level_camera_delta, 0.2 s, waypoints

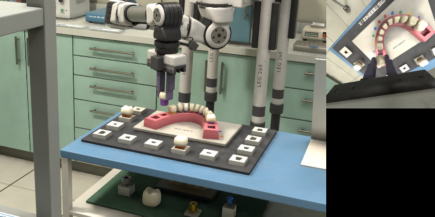R 21 447 1460, 0 100 0, 67 0 -74, 24. Camera 554, 1 32 95, 100 -3 0

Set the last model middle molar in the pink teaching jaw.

R501507500500500500494
